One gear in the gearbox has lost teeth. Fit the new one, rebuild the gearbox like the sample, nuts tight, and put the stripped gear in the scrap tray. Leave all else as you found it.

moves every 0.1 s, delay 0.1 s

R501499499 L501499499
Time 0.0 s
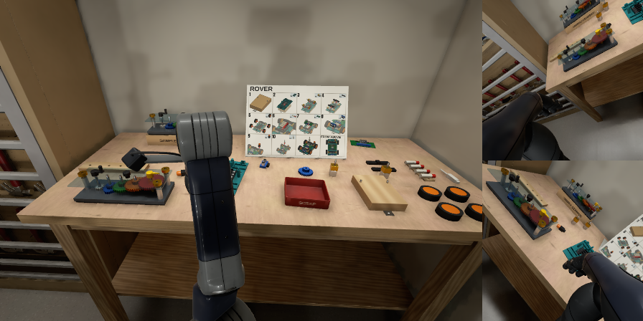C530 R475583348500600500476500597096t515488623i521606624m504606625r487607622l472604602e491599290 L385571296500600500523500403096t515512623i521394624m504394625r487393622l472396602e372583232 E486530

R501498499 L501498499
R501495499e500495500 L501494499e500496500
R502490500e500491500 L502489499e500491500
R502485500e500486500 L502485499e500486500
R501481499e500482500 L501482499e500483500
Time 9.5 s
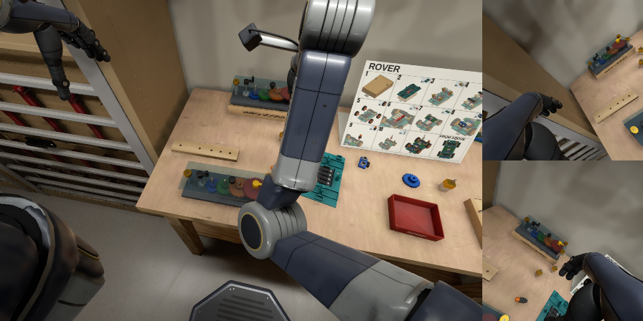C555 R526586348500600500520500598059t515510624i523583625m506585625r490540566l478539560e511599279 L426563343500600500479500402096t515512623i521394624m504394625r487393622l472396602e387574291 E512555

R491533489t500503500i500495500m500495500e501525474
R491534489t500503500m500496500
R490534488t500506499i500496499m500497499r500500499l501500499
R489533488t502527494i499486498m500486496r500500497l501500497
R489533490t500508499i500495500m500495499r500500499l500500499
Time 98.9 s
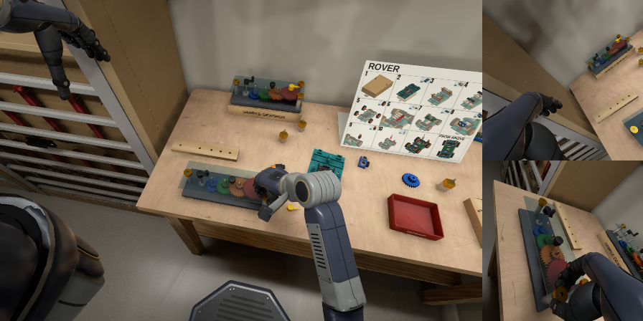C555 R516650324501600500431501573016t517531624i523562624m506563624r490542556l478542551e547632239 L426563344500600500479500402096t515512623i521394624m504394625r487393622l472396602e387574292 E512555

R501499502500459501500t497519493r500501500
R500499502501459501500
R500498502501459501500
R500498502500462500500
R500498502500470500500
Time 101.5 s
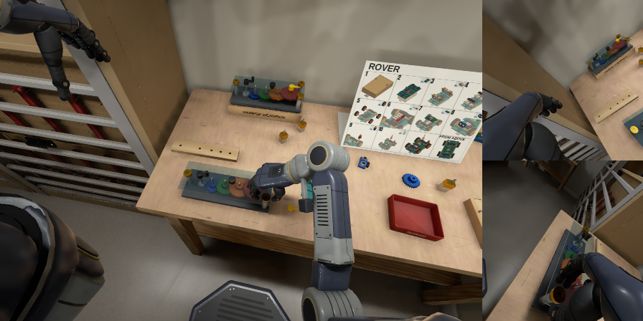C555 R516650324501600500410501543034t515522625i523571626m506571626r490540566l479539560e543630247 L426563343500600499479500402096t515512623i521394624m504394625r487393622l472396602e387575291 E512555

R501499498500550500500
R500499499501549500500
R500500500501549500500
R500500499501548500500m501500500
R500500499500548500500
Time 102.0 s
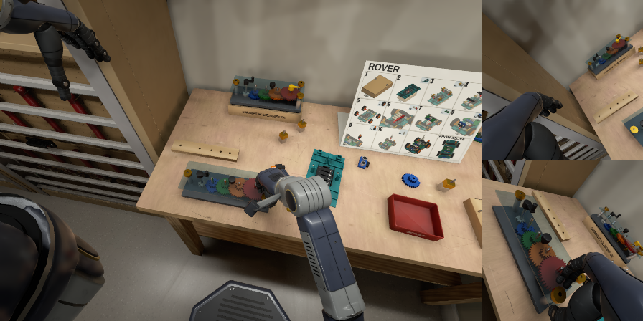C555 R516650324501600500483500598034t515522625i523571626m506571626r490540566l479539560e550632234 L426563344500600499479500402096t515512623i521394624m504394625r487393622l472396602e387575292 E512555

R500500499500550500500e483499511
R500500499500551500500
R500500499500551500500
R501500499500551499500
R500500499499551500500
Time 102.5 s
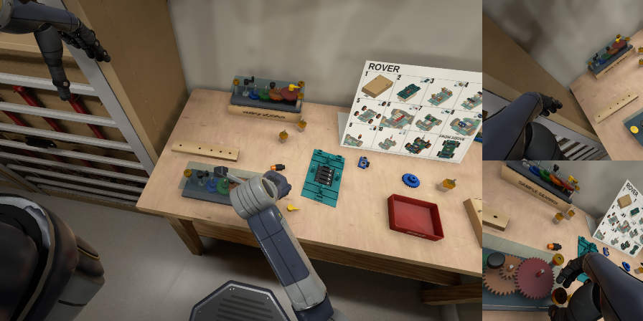C555 R517650324500600501571499570034t515522625i523571626m507571626r490540566l479539560e536630243 L426563344500600500479500402096t515512623i521394624m504394625r487393622l472396602e387575292 E512555

R500500498499549500500e458483525
R501499498499539499500
R500499498499527500500e475486514
R501499498500514500500
R501499498500504500500
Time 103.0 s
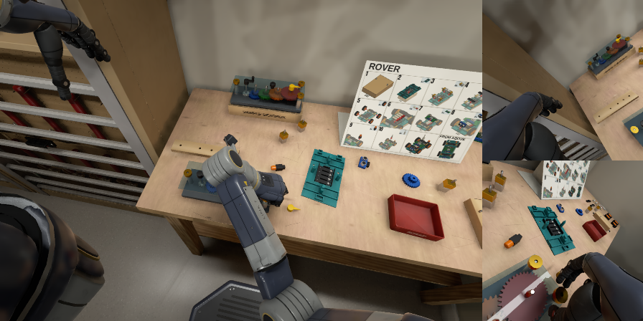C555 R517650324500600500599499514034t515522625i523571626m507571626r490540566l479539560e521623251 L427563344500600499479500402096t515512623i521394624m504394625r487393622l472396602e387574291 E512555

hold
R500500499
Rt500507500i500494500m500494500
hold
Rt500506500i500493500m500494500
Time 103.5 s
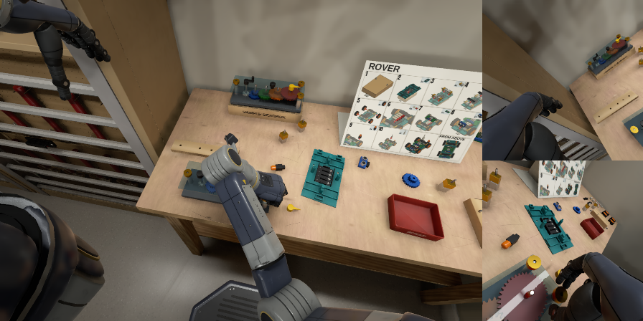C555 R517650324500600500599500514025t515527625i523567626m507567626r490540566l479539560e521623252 L426563344500600500479500402096t515512623i521394624m504394625r487393622l472396602e387574291 E512555

Rt500503499i500498499m500498499
Rt500508498i500495499m499496499r500500499l500500499
Rt501516495i499493498m499492497r500500497l500500497
Rt501521493i499490497m499489496
Rr500500497l501500497
R501499499500498500500t501520493i499490497r500500497l501501498
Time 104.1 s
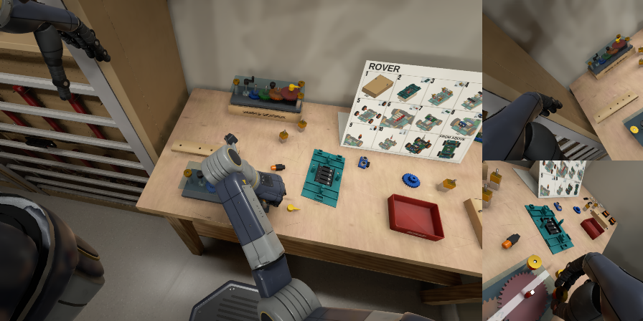C555 R517650324500600500599500514017t516531624i523562625m506564625r490540563l479539557e521623252 L426563344500600499479500402096t515512623i521394624m504394625r487393622l472396602e387574291 E512555

R501499498500491500500m500490496l501501498
R501500498500481500500r500500497l500500498
R502500499500470500500l500500498
R502499499500463500500i498491497r500501497l500500498
R502499499500460500500
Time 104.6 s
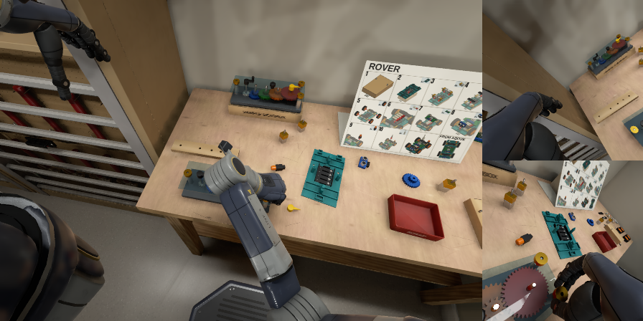C555 R517650324500600500588500548016t516531624i524561625m506563625r491540559l479540554e531628245 L427563344500600500479500402096t515512623i521394624m504394625r487393622l472396602e387574292 E512555

R502500499500460500500r499501498l500501498
R502500499500460500500t500519493i499492497m500491496
R502500499500459500500
R502499499500459501500t500519494r500501499l500501499
R502499500500460501500t501520493
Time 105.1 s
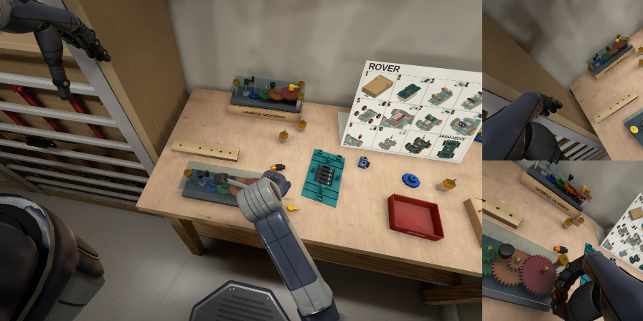C555 R516650324501600499528500596016t516531624i524561625m507563625r490541557l479541551e546632236 L426563344500600500479500402096t515512623i521394624m504394625r487393622l472396602e387575292 E512555

R502499500501460501500
R502499500501460501500
R502499500501460500500
R502499501501459500500
R502499501500459501500
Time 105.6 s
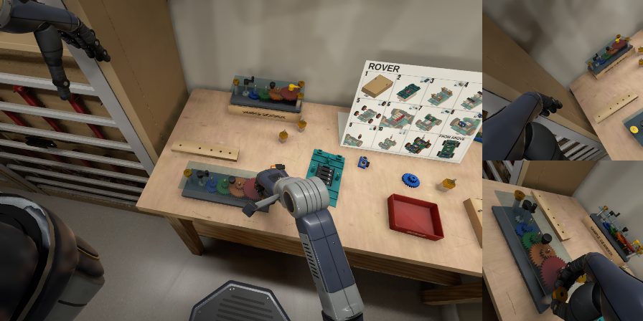C555 R516650324501600500452501588016t516531624i524560625m507563625r490542556l478542551e548632236 L426563344500600500479500402096t515512623i521394624m504394625r487393622l472396602e387575292 E512555

R502498501500460501500e480496526
R501498502500460501500
R501499501500459501500
R501498501500459500500
R501498502500461500500
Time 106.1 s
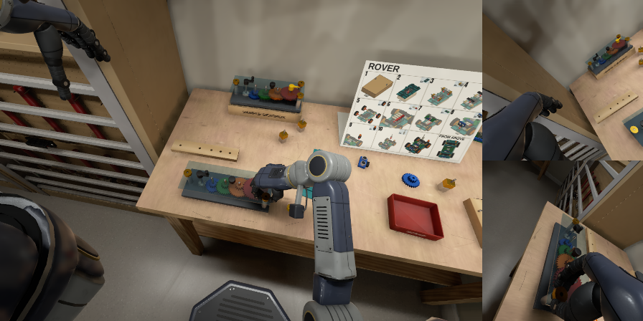C555 R516650323500600500404500528016t517531624i524561625m507563625r490542556l478542551e540629252 L426563344500600500479500402096t515512623i521394624m504394625r487393622l472396602e387575292 E512555

R500498502500469501500
R500497501500479501500
R500497501500489500500
hold
hold
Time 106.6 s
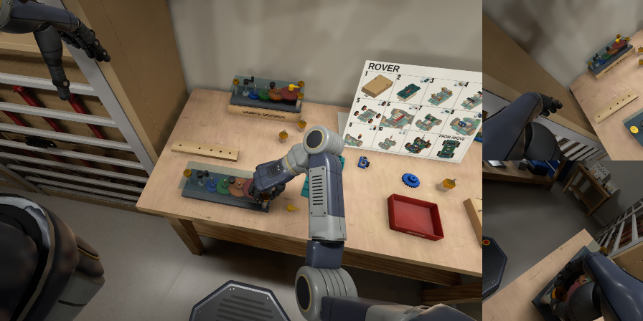C555 R516649323501600500401501486016t517531624i524561625m507563625r490542556l478542551e539626261 L426563344500600500479500402096t515512623i521394624m504394625r487393622l472396602e386575292 E512555

Rt499514496i498494498m499494498r500501500
Rt500504499i500498499m500498499r500501500
Rt500499500i500501500m500501500r500499500
Rt500498500i500502500m500502500r500499500
R500499501t499497500i500503500m500504500
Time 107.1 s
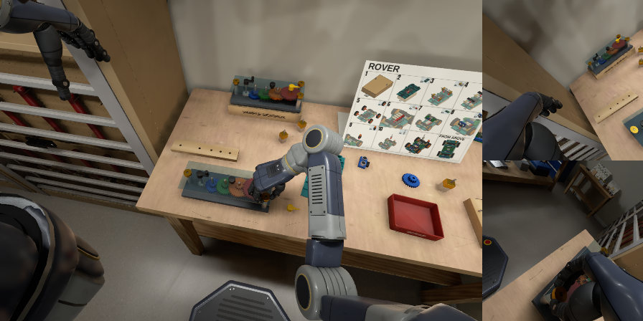C555 R516649323501600500401501486019t518529624i524562625m507564625r490542556l478542551e539626261 L426563344500600500479500402096t515512623i521394624m504394625r487393622l472396602e387575292 E512555

Rt499496500i500505500m500505500
Rt498494500i500508500m500505500r500498503l500499501
Rt498496500i500506500m500504500r500499506l501498505
Rr500499505l500498504
Rl501498504
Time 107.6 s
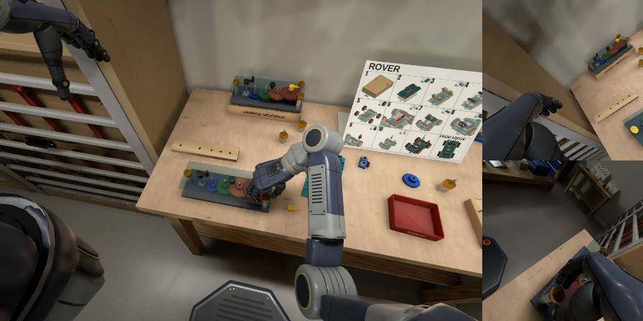C555 R516649324500600500401500486033t516523624i524571625m507570625r490540560l479540554e539625261 L426563343500600500479500402096t515512623i521394624m504394625r487393622l472396602e387575291 E512555

R501499499500502500500r500500502l501498503
R501500499500512500500i499500501r500500502
R500500498500524500500r500500502l500500502
R500500498500537500500r500500502
R501500498501546500500r500500502
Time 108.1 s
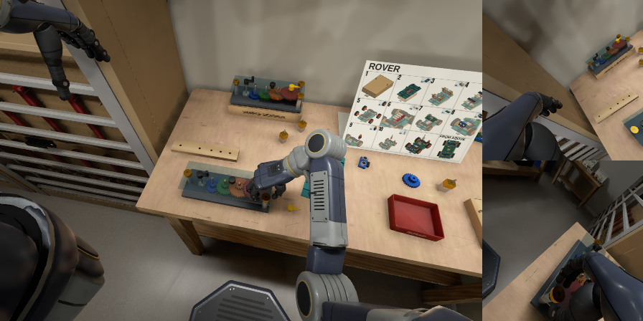C555 R516649324501600500401501513034t515522624i523571626m507571625r490540564l479538558e540629252 L426563343500600499479500402096t515512623i521394624m504394625r487393622l472396602e387575291 E512555

R502500498501550500500r500500502l500501501
R502500499501551501500
R501500500501549501500
R500500499500548500500l500500501
R499500499500548500500
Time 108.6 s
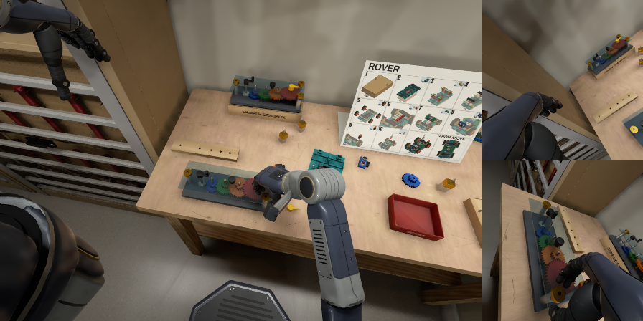C555 R516649324500600500453500588034t515522624i523571626m507571625r490540566l479539559e549632235 L426563344500600500479500402096t515512623i521394624m504394625r487393622l472396602e387575292 E512555

R500499500501549500500
R500500499500550500500
R500500499500551500500e473497514
R500500499500551500500
R499500498499551500500
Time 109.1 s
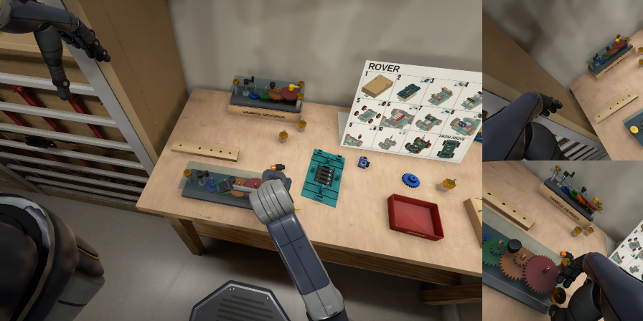C555 R516649324500600501545500590034t515522624i523571626m507571625r490540566l479539560e540631239 L426563344500600499479500402096t515512623i521394624m504394625r487393622l472396602e387575292 E512555

R501500499499551499500
R501500498499550499500
R501500498499541500500
R501500498500530500500e473484515
R501500498500517500500
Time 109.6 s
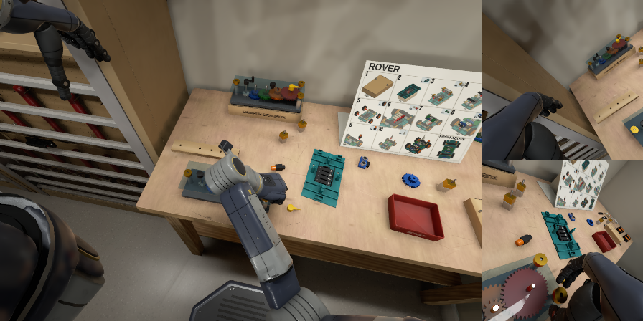C555 R517650324500600501597500523034t515522624i523571626m507571625r490540566l479539560e521623250 L426563344500600500479500402096t515512623i521394624m504394625r487393622l472396602e387574291 E512555

hold
hold
hold
Rt500503500i500496500m500498501
Rt500505500i500494500m500496501
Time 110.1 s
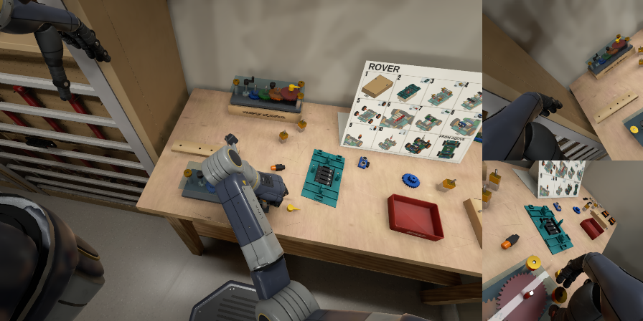C555 R517650324501600500599499514033t515523624i523570626m507571625r490540566l479539560e520622251 L426563344500600500479500402096t515512623i521394624m504394625r487393622l472396602e387575291 E512555

Ri500494500m500495500
Rt500504500i500495500m500494500
Rt500504500m500495500
Rt500504500
Rt500505499i500496499m500497499l500500499
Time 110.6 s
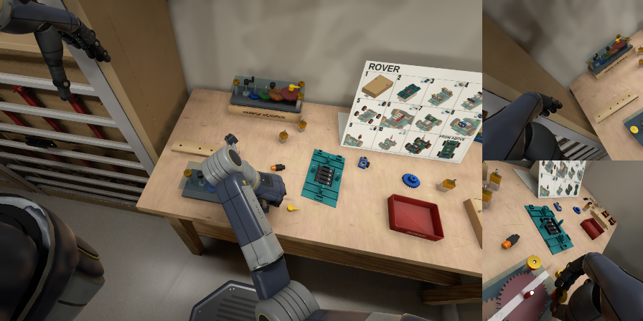C555 R517650324500600500599499514020t516528625i523563626m507564626r490540566l479539560e520622251 L426563344500600500479500402096t515512623i521394624m504394625r487393622l472396602e387575291 E512555

Rt501513496i499492498m499494497r500500497l500500497
R501500499500499500500t501520493i499489496m499490495l501500497
R501500499500492500500t501514496i499493498m499493497r500500497
R501499499500483500500i499492498m500492497r500500497l501501497
R501499499500473500500t500513496i499493498
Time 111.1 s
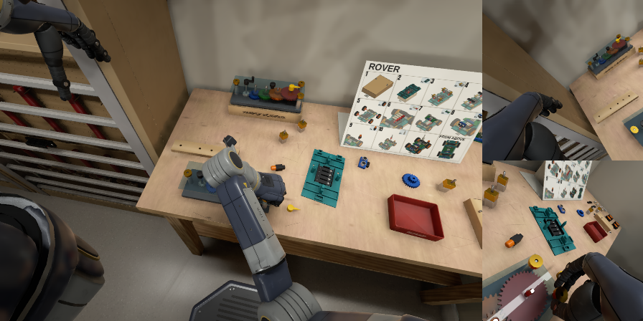C555 R517650324501600500596499527017t516530624i524561625m506563625r490540562l479539556e523624249 L426563344500600499479500402096t515512623i521394624m504394625r487393622l472396602e387575291 E512555

R501499499500464500500t500514496r500500497
R501499499500460500500r500500497l500500498
R501499499500460500500t501516495l500500498
R501499499500460500500t501517495i499493498m500491497r500501497l500500498
R502499499500460501500l500501498
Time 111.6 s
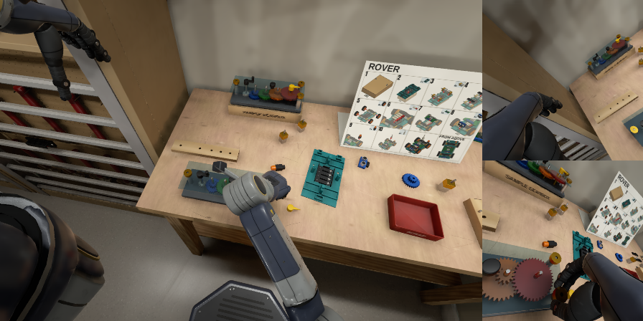C555 R517650324501600500552500585017t516530624i524560625m507563625r491540558l479540553e539631239 L426563344500600500479500402096t515512623i521394624m504394625r487393622l472396602e387575292 E512555

R502500499500460501500t501516495m499492497
R502500499501460500500t501513496i498494498m499493497r499501499
R502499500501460500500t500511497i499496498m499495498l500501499
R502498500500460501500t500509498i499496499r499501499
R502499500500460501500r500502499
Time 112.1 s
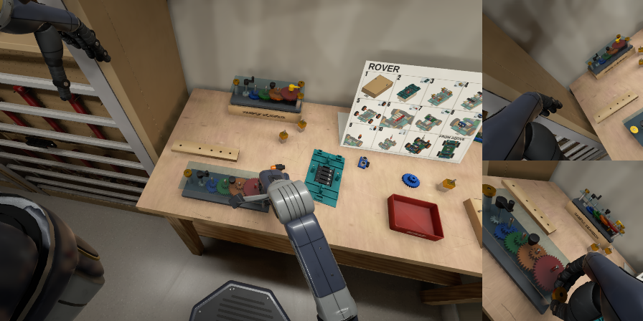C555 R516650324501600500477500597017t516529624i524560625m506563625r490542556l478542551e549632234 L426563344500600500479500402096t515512623i521394624m504394625r487393622l472396602e387575292 E512555

R502499500500460500500t500514496i499494498m500494497
R502499500500460500500t500513496m500494498e483498517
R501499500500460501500t499511497i499496498m500495498
R501499500500459501500i499495499
R502499501499459501500t499514496i499494499m500494498
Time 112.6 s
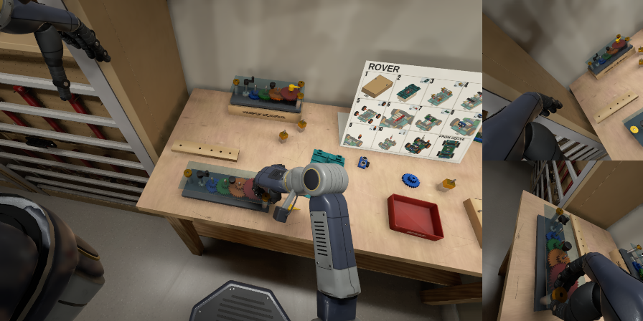C555 R516649324501600501415500553017t516529624i524560625m506563625r490543556l478542550e542631244 L426563344500600500479500402096t515512623i521394624m504394625r487393622l472396602e387575292 E512555

R501499501499459500500t500517495i498493498m500493497
R501499501500461500500t499515496
R501498501500468501500t499512497i499495498m500495498
R501498501500476501500t498510497i499496498m500496498
R501498501500487500500t498509498i499496499m500497499
